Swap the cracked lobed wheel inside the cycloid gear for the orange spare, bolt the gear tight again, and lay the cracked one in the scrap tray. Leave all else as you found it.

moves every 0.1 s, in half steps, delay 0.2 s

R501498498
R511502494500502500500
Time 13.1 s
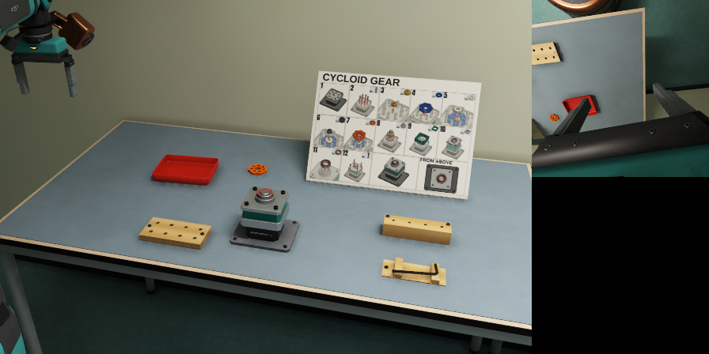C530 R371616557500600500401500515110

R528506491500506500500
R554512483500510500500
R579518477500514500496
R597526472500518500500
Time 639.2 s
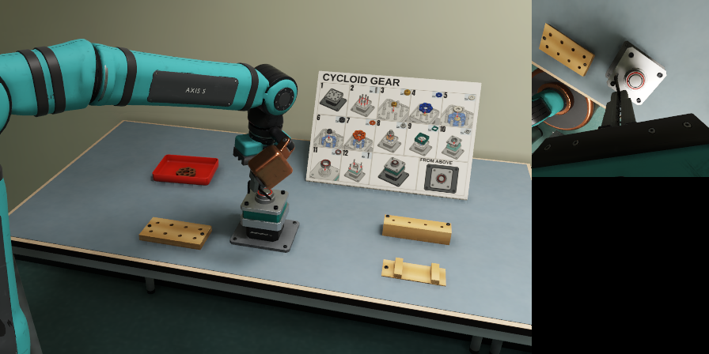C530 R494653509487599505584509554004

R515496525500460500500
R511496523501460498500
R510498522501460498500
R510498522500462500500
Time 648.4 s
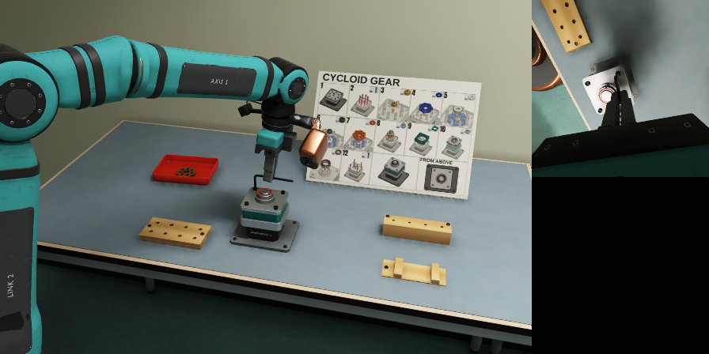C530 R500655523487599499535506594004

R502488505500476500500
R502490505500474500500
R504494506500472500500
R506496507500470500500
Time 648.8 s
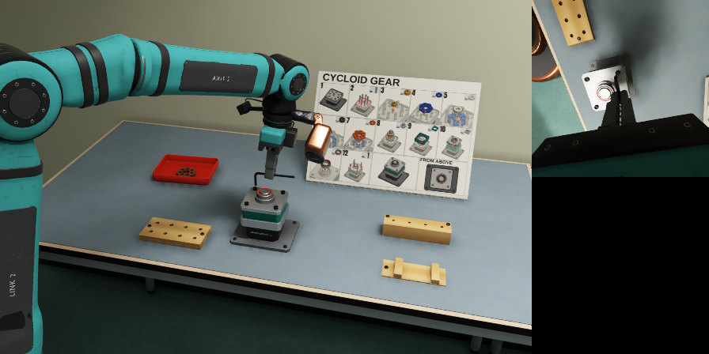C530 R501653524487599497523506597004

R506496507500468500500
R508496506500466500500
R508496506501466498500
R511496505500464500500
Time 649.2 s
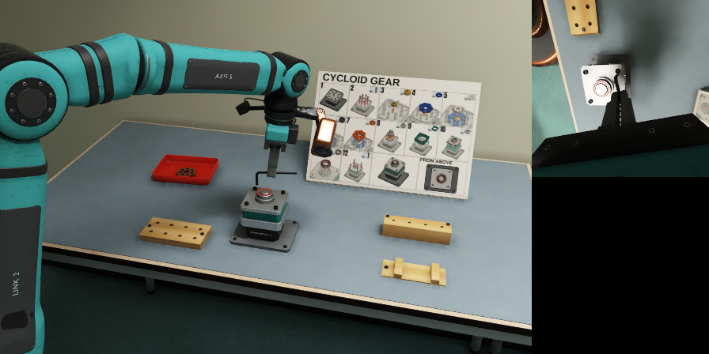C530 R502653525488599494505506600004

R512496503500464500500
R514498504500462500500
R514498504500462500500
R513496506501462498500
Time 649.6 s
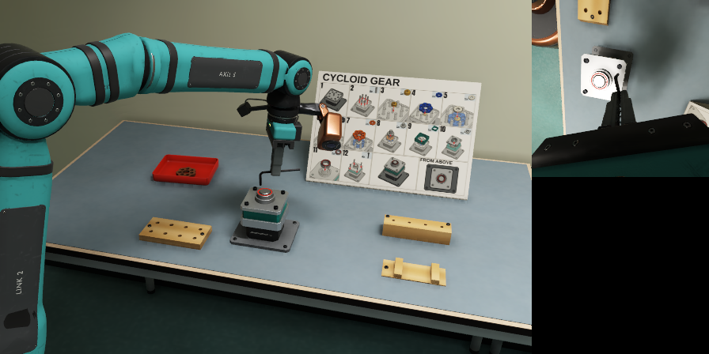C530 R504653526489599492484506598004

R513496506501462498500
R514496504502460501500
R514496504500460500500
R514496504500460500500
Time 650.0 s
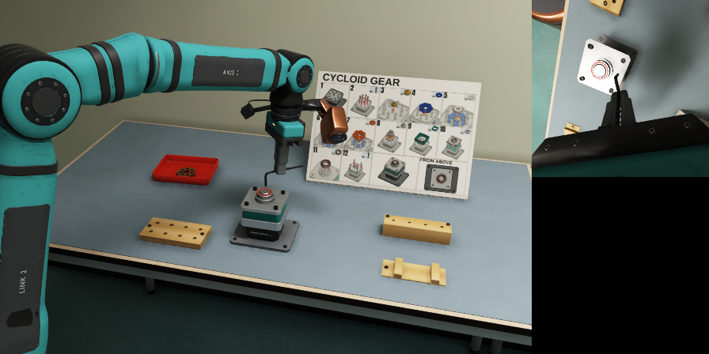C530 R507653527492599490462506592004

R514496504500460500500
R512498503500460500500
R511498501500462500500
R508498502501462498500
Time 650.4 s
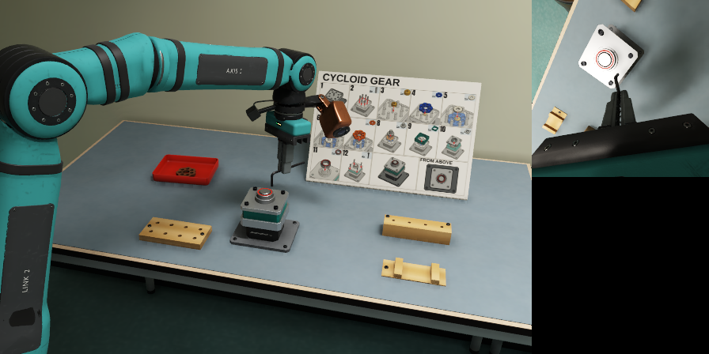C530 R509653528494599488441506581004

R506496501501462498500
R505498503500464500500
R504498502500464500500
R504498502500466500500
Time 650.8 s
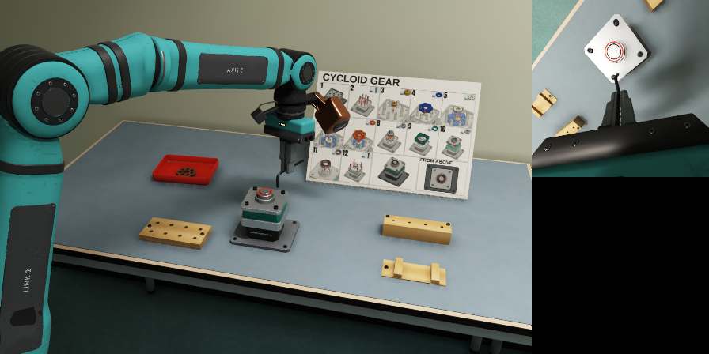C530 R511653529497599487424506565004

R502496501502466501500
R499496502502468501500
R497498501500470500500
R493500501500472500500
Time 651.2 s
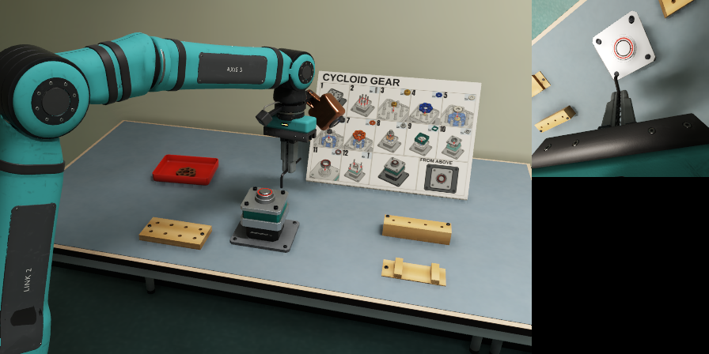C530 R512653529499599487413506548004

R493502501500472500500
R492502503500474500500
R492502503500476500500
hold
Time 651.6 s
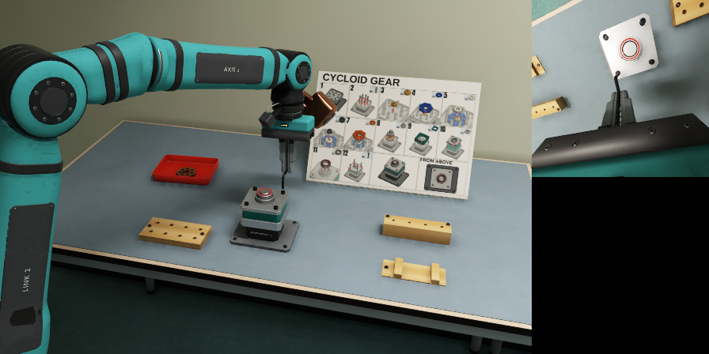C530 R511654530501599487406506533004

R496500500501492498500
hold
hold
hold
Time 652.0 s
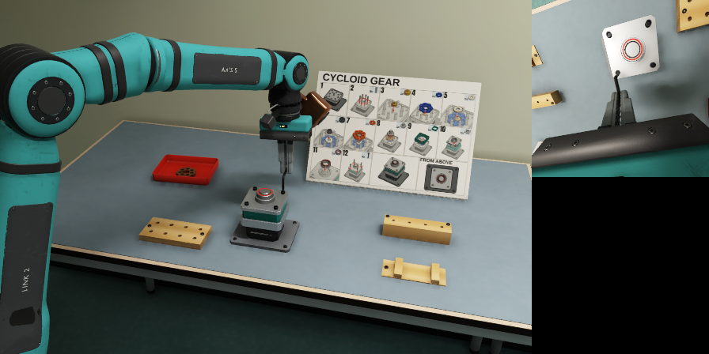C530 R511654530503599487403506524004

R497498497
hold
R498500495498500499500
hold
R497500497
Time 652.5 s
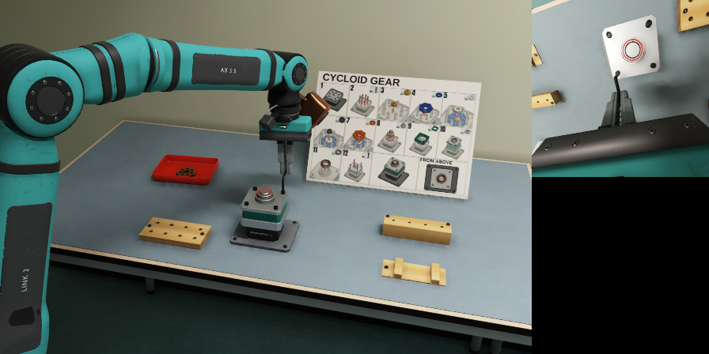C530 R511654530503599487403506524004

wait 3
R498498499
R499500497
R499502497
R499504497
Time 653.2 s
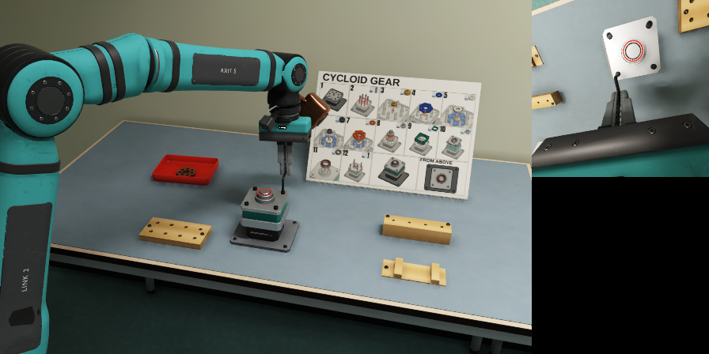C530 R510655530503599486403507524004

R499504497498506499500
R502504496498512499500
R504504495500520500500
R506502496500524500500
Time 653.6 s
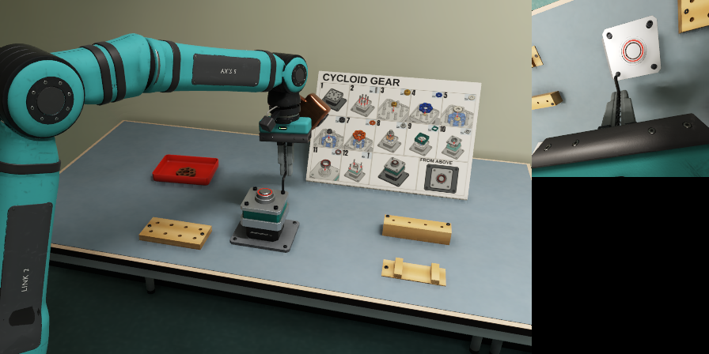C530 R511655530503599486403507525004

R507502494500528500500
R507502494501528498500
R507502494501530498500
R505498494501530498500
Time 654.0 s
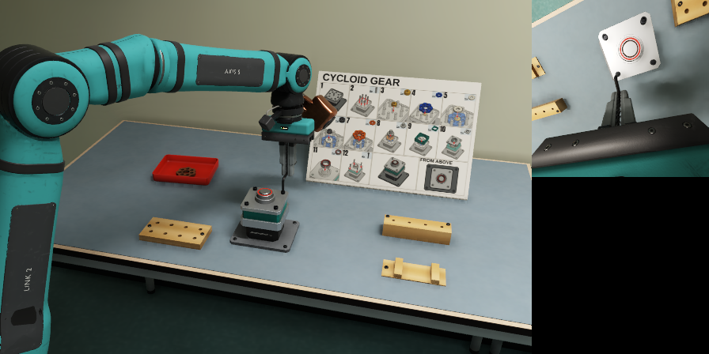C530 R512655530501599485407506537004

R505496494500530500500
R505496494500530500500
R506496492500528500500
R506496492499528497500
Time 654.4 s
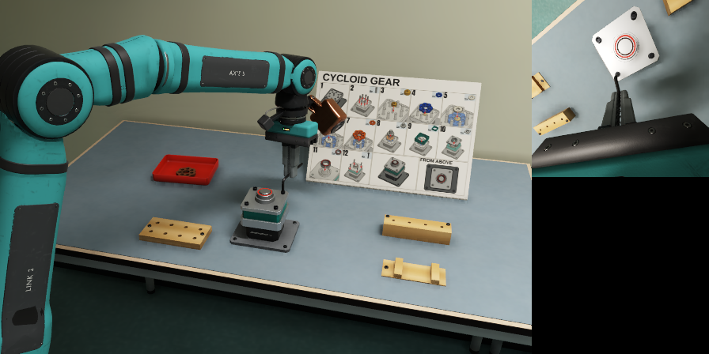C530 R513656529499599485415507553004

R504496491499528497500
R504496491498528499500
R504496491500528500500
R504496491500528500500
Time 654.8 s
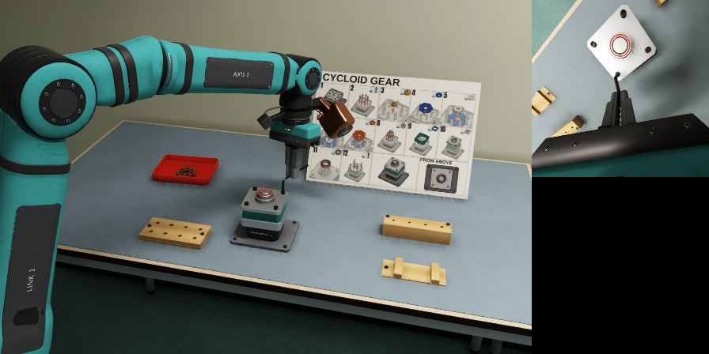C530 R514656528496599486426507567004

hold
R500496496498510499500
hold
hold
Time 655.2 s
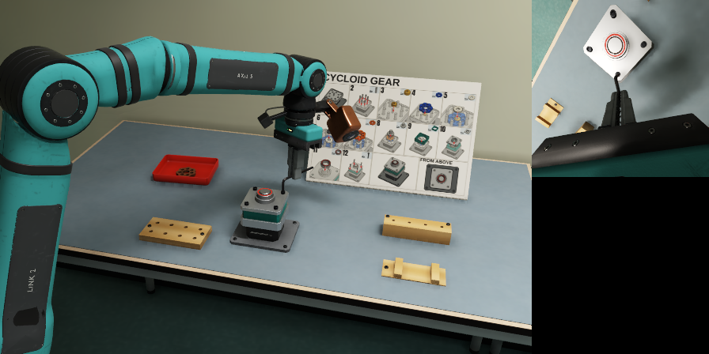C530 R515656527494599487437506578004

hold
R499496493500514500500
R502498492500526500500
R503498488500536500500
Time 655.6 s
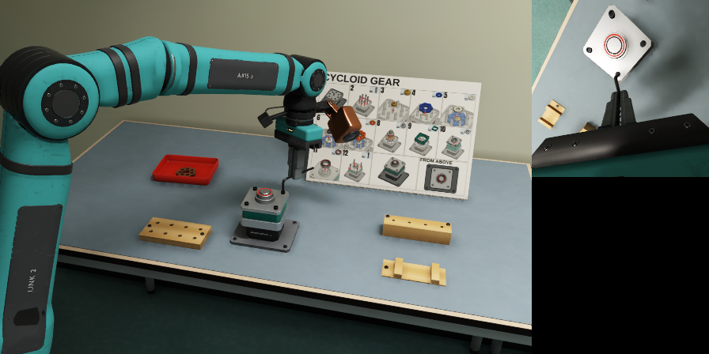C530 R515656527494599487438507578004

R504498486498540499500
R502498486498542499500
R502498486498542499500
R500498485500540500500
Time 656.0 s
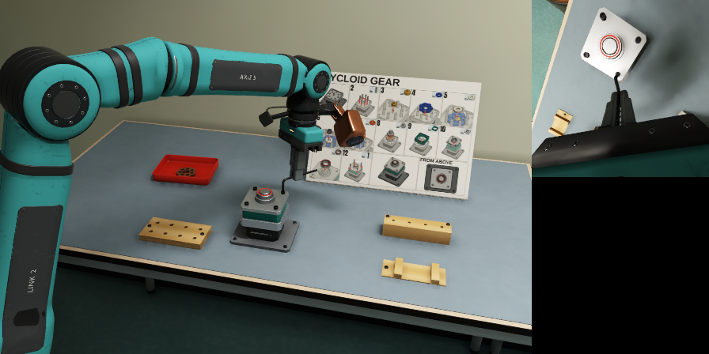C530 R516656526492599488454506588004

R500498485500540500500
R498498486500540500500
R498498486497540501500
R497498488497540501500
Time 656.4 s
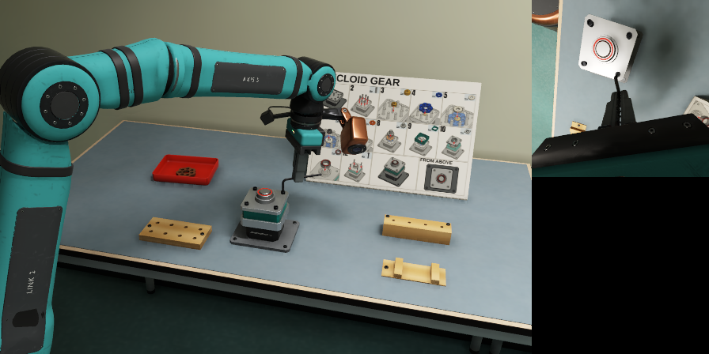C530 R517656524489599491477506597004

R497500488497540501500
R496498485500540500500
R496498485500542500500
R494498484500542500500
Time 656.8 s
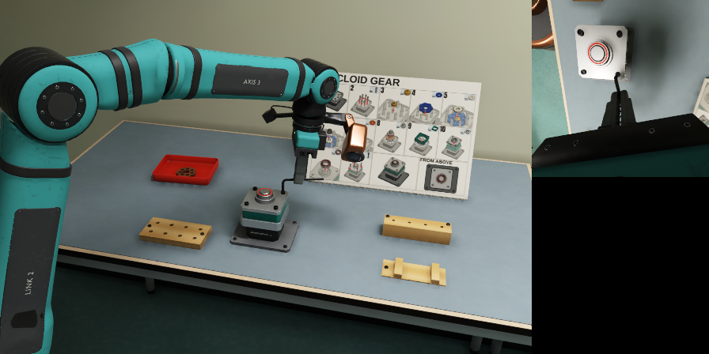C530 R517656522487599493500507600004

R495498487499538502500
R495498491499526502500
hold
hold
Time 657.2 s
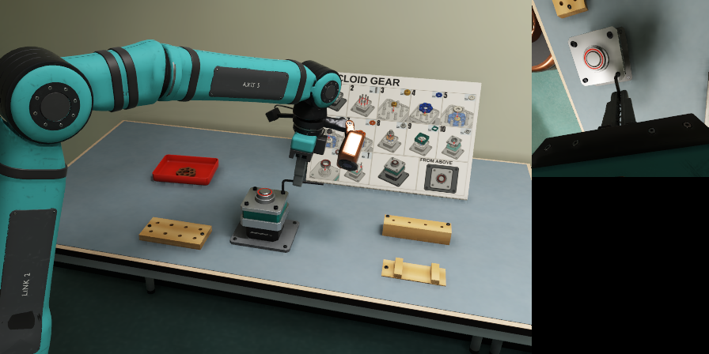C530 R517656520486599497525506597004

R496498498498502499500
hold
hold
R496498498500500500500
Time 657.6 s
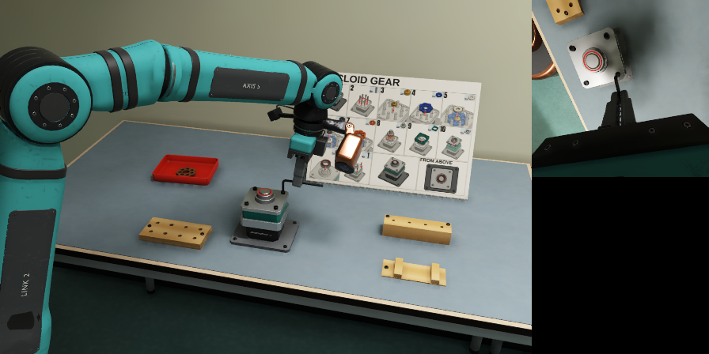C530 R517656519485599498530507595004

R495498496500506500500
R494500493500518500500
R493500490500530500500
R492500488500536500500
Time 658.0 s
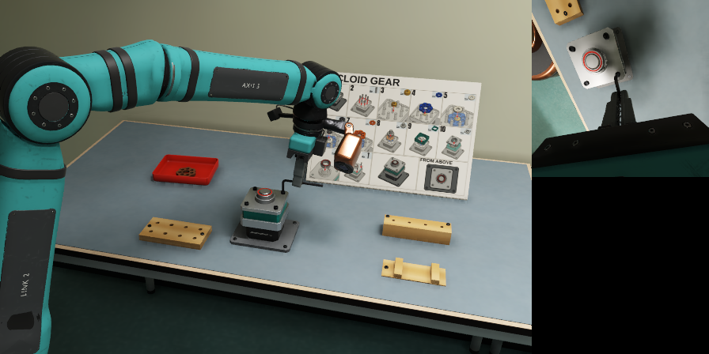C530 R516656519486599498532507594004

R492500488500538500500
R492500490499538502500
R490500489499538502500
R490500489499538502500
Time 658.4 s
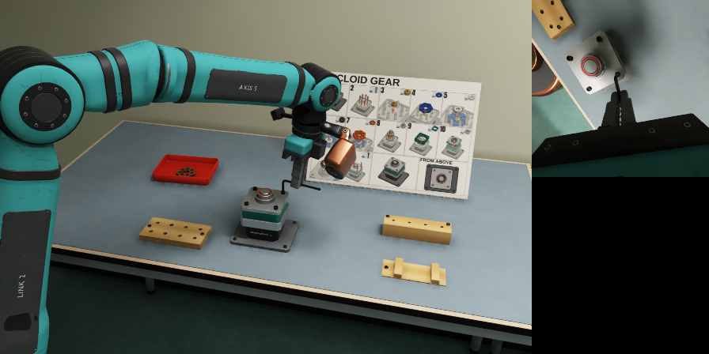C530 R516656517486599501551506586004

R487500490500540500500
R487500490500540500500
R486500491500540500500
R486500491499538502500
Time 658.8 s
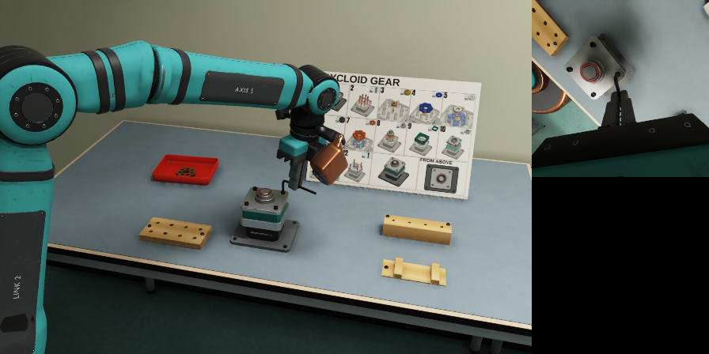C530 R515656516486599504568506573004

R486500491499538502500
R486500491499538502500
R488500492499534502500
R491500496
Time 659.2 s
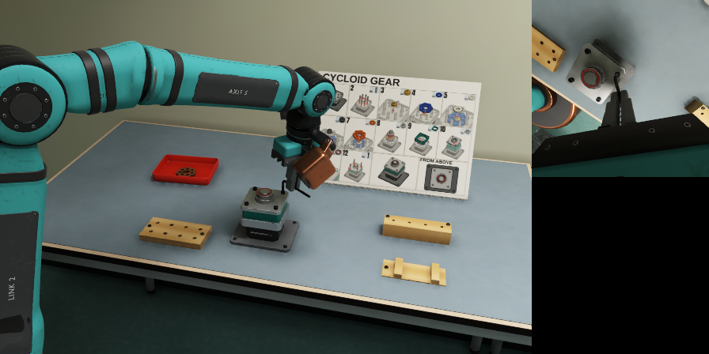C530 R513656515488599507583506556004

hold
hold
hold
R493500497499514502500
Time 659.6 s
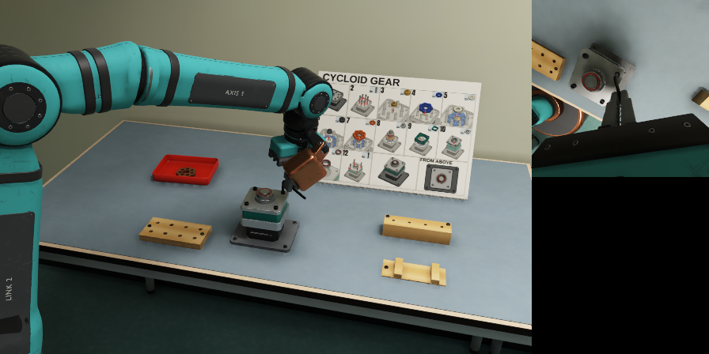C530 R513656514489599508588506547004

R489500495499524502500
R487500494500532500500
R487500494500534500500
R485500495499536502500
R485500495499536502500
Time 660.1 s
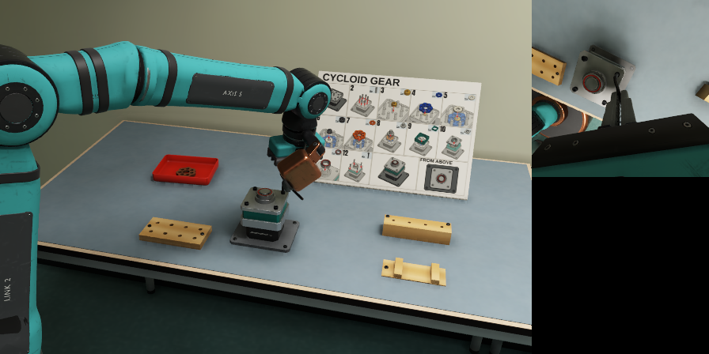C530 R512656514490599509592506538004

R485498495499536502500
R484498497501536503500
R484498497501536503500
R484498497501534503500
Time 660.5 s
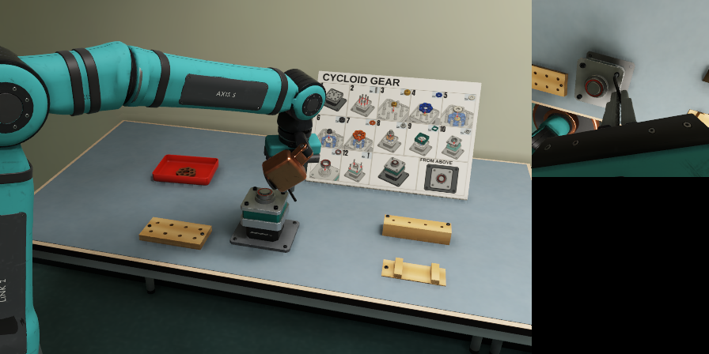C530 R511656513492599511598506519005

R487498499499524502500
R490498498499514502500
hold
hold
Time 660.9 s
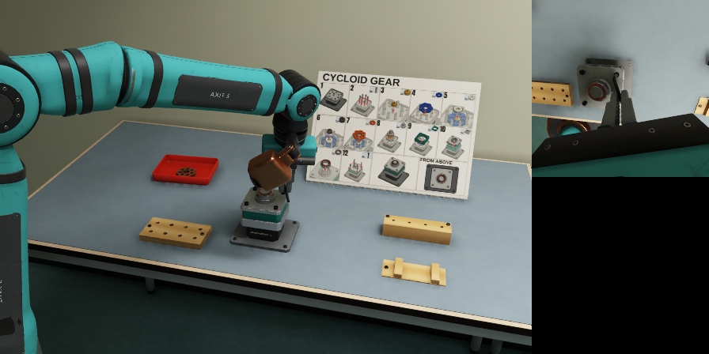C530 R509656513494599513600506502005

hold
R495498497501496503500
R495498497501490503500
R497498497499484502500
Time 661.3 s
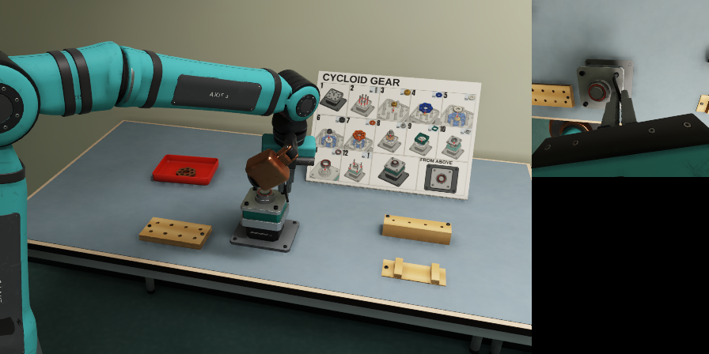C530 R509656513494599513600506500006

R499498497500482500500
R501496498500484500500
R500494500500486500500
R500492500500488500500
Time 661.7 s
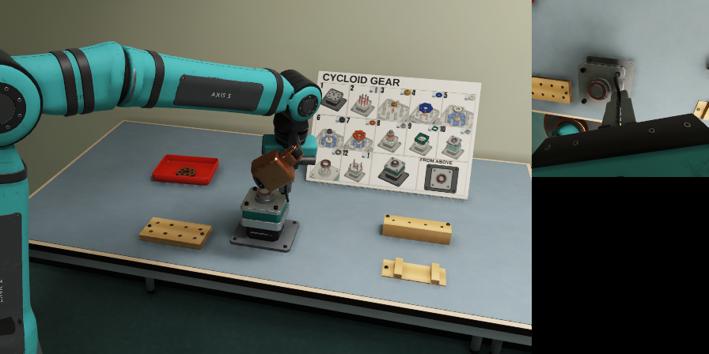C530 R509656513493599512599506509004

R500490500500490500500
R500488500500490500500
hold
hold
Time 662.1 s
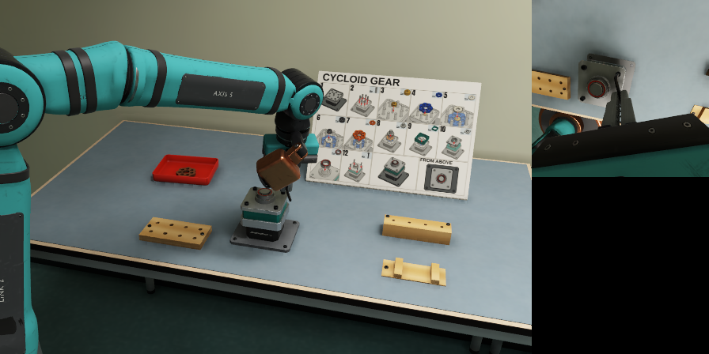C530 R510655513492599511599506516004

R499496497502498501500
hold
hold
R498498499
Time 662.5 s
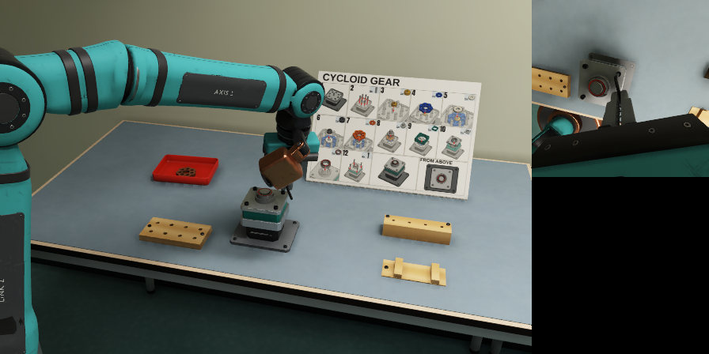C530 R510655513491599511598507518004

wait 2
R498492499
R501488498
R512484497500504500500
R527484495500508500500
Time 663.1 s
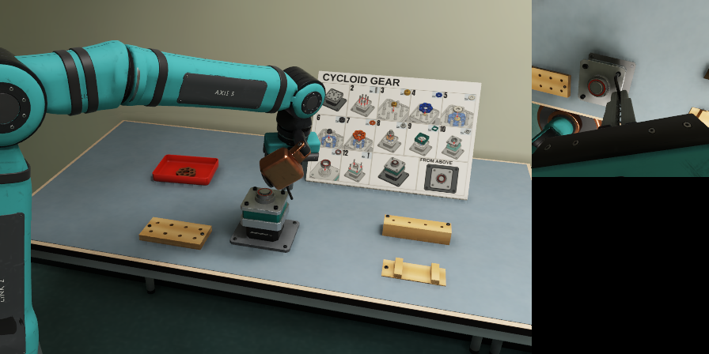C530 R510654513491599512598507518004

R550486492500514500500
R569490490500518500500
R583500488500524500500
R591510489500526500500
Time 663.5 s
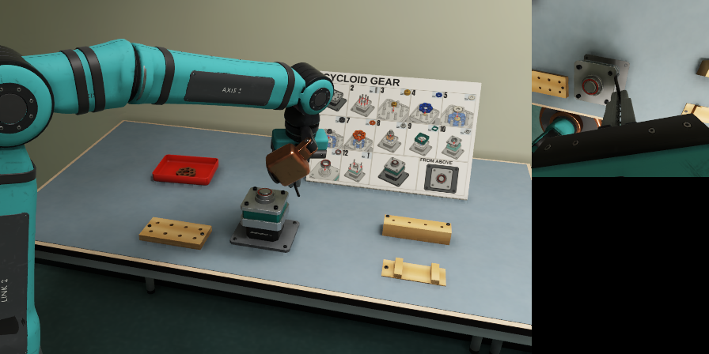C530 R516652513491599512599507513004

R594518488501528498500
R595522489499526497500
R597524490499526497500
R597526490500526500500
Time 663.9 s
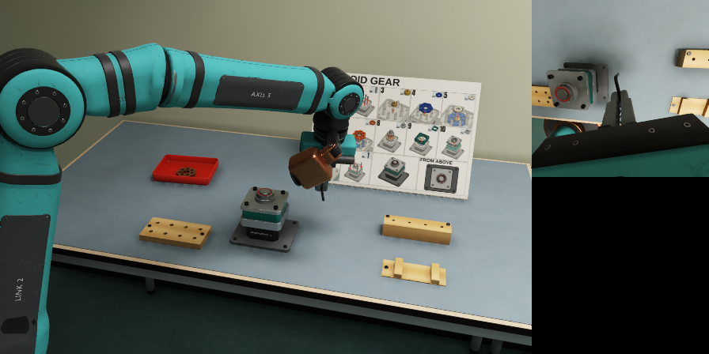C530 R531654511493599513600507498004

R597526490500528500500
R595524489501528498500
R595524491501528498500
R594524488501526498500
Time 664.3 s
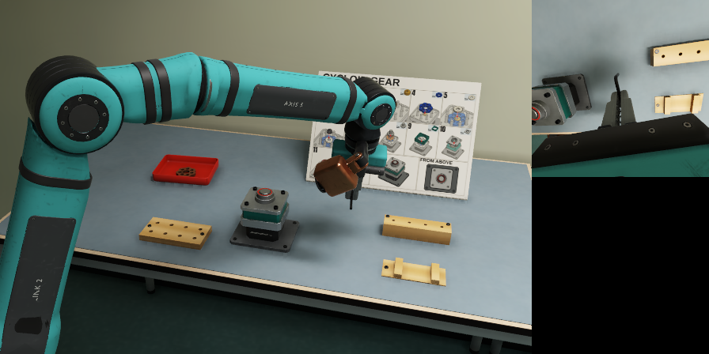C530 R548659510495599514598508483004

R595522491501526498500
R592522492501526498500
R579522492500524500500
R562524494500522500500
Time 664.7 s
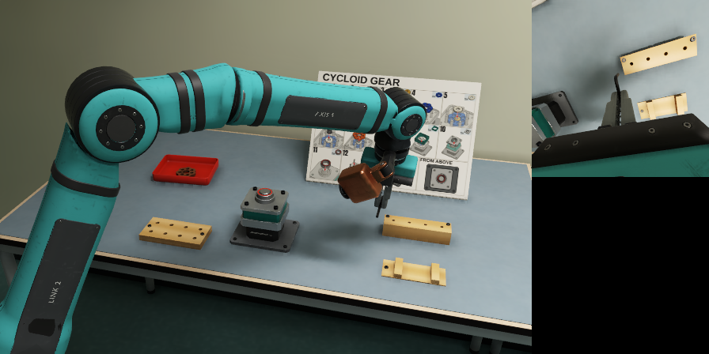C530 R564664508498599515594507468004

R546524497500518500500
R537522497501514498500
R523516497
R511510496
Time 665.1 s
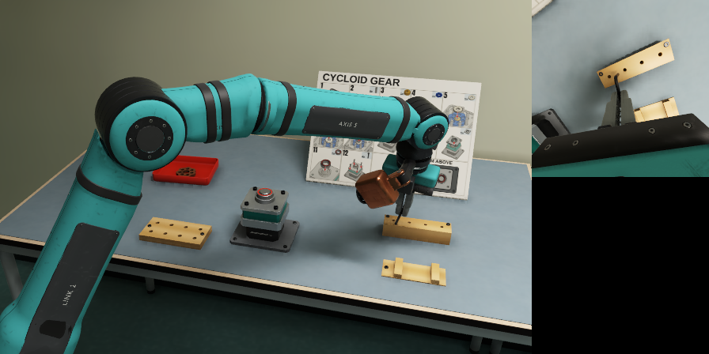C530 R575668508499599515589507456004

R503506497498502499500
R499500497
hold
hold
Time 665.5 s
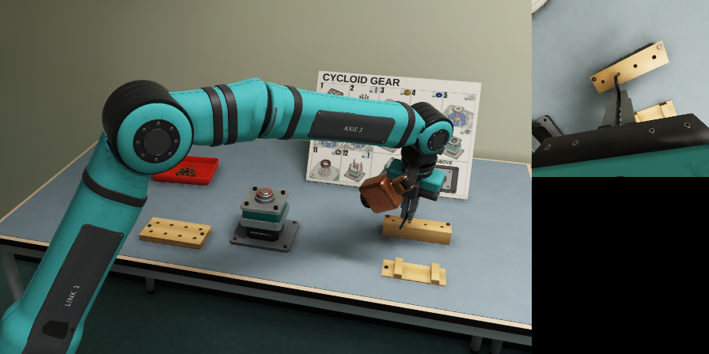C530 R578671507500599515588507454004

R496498498
R496500498
R496502498
R496502498
R496502498
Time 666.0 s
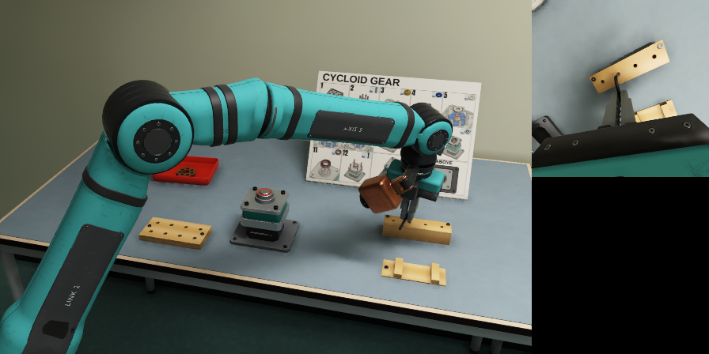C530 R577671507500599514588507453004

hold
hold
hold
R499496497
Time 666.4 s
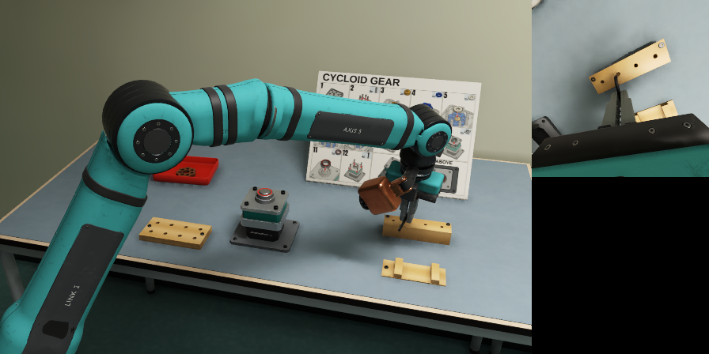C530 R577672507500599514588507453004

hold
hold
R499500497
R499502497
R497504497
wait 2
R499496497500500500500
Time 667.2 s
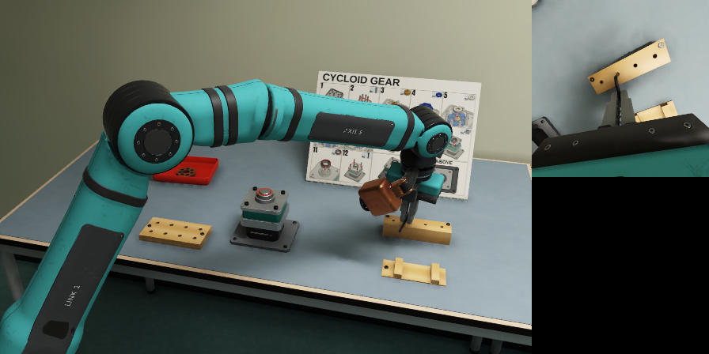C530 R577673507500599514588507453004

hold
hold
hold
R498500499
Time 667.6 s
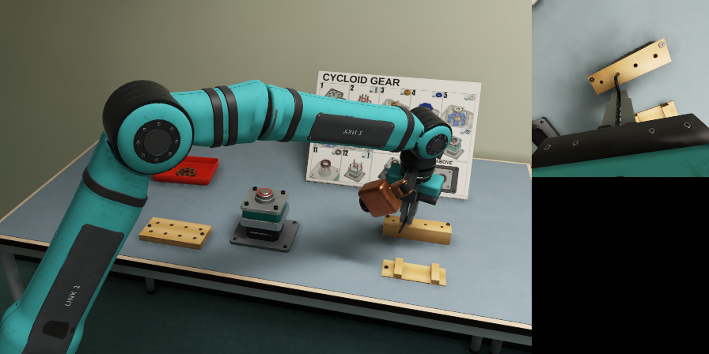C530 R577673507500599515588507454004

R498502499
R496506498
R497508497
R496510498
R496512498
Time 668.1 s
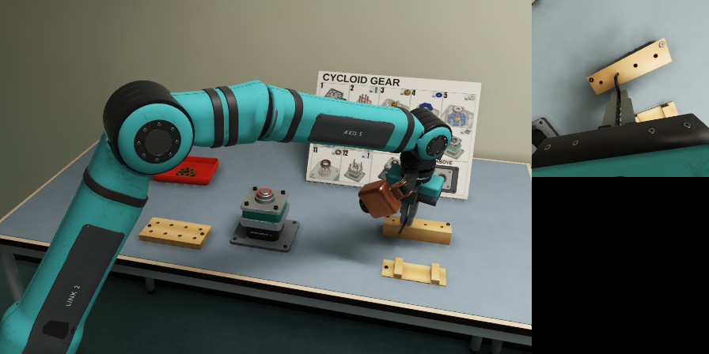C530 R577674507500599515588507453004

R496514498
R498514499
R499512497
R499508497
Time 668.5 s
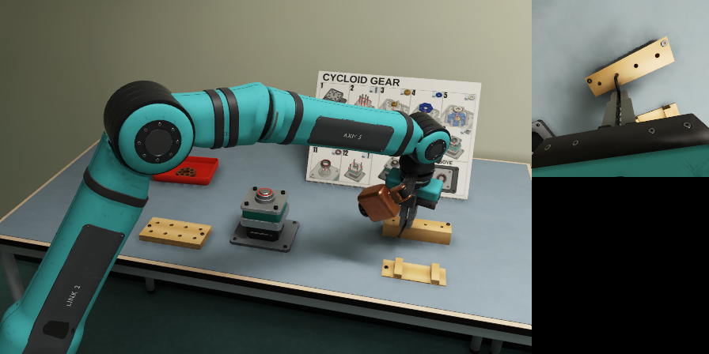C530 R577676507501599515588506453004

R497506497
R496502498
hold
hold
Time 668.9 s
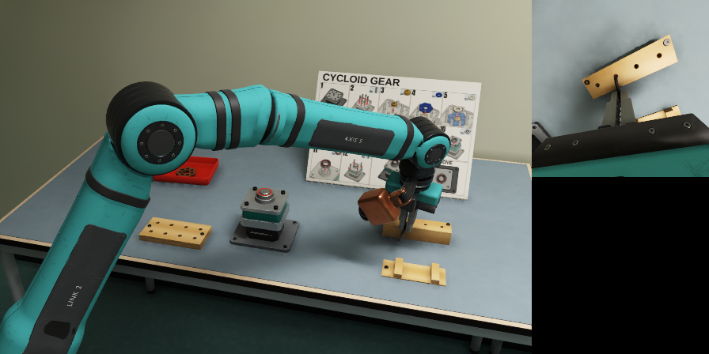C530 R577678507500599515588507454004

R498498499500500500514
R499498497500500500508
hold
hold
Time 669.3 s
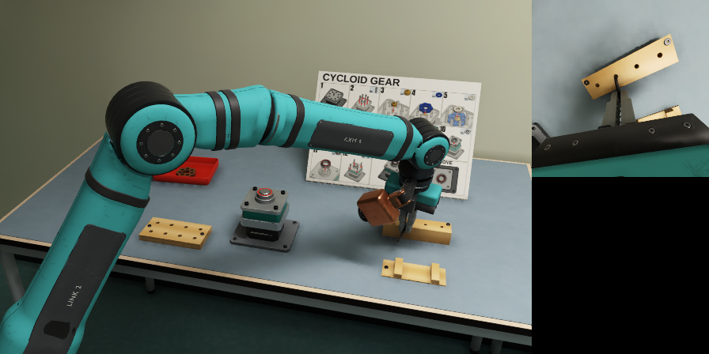C530 R577679507501599515588506453004

R498496499500500500504
hold
hold
R498490499
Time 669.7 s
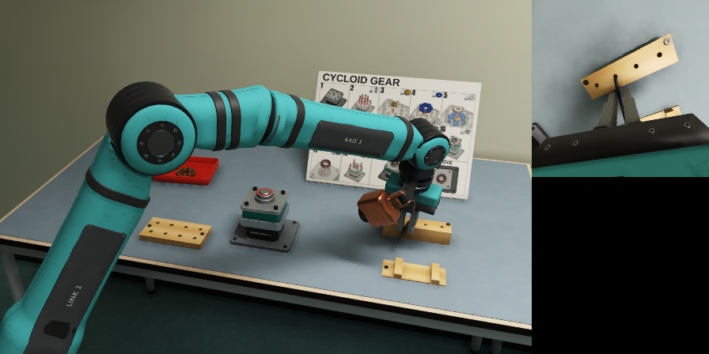C530 R577679507500599515588507453016

R497484497
R498474495
R497470492500500500505
R498476495
